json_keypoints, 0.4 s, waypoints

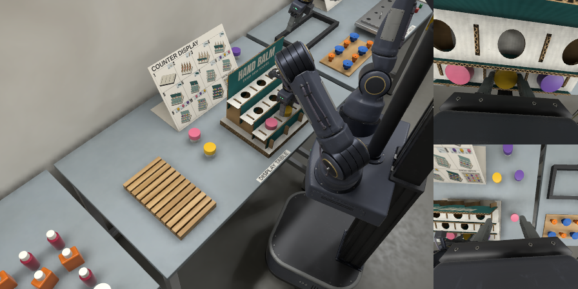R 435 -338 327, 19 -3 -98, -15 -99 0, 61. L 335 -86 103, 0 0 -100, -25 -97 0, 48. Base. Camera 97 983 1183, 29 -56 -78, -89 -46 0
{"right": {"points": [411.8, -333.9, 444.8, 441.3, -297.5, 327.1, 429.0, -377.6, 327.2]}, "left": {"points": [335.9, -85.5, 223.1, 326.8, -118.6, 103.2, 344.1, -52.8, 103.0]}, "base": [0.0, 0.0, 0.000]}

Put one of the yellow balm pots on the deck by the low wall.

{"right": {"points": [427.7, -346.5, 432.7, 457.2, -304.0, 315.0, 444.9, -395.2, 315.0]}, "left": {"points": [335.2, -84.8, 224.6, 324.6, -124.3, 104.7, 345.2, -45.9, 104.5]}}
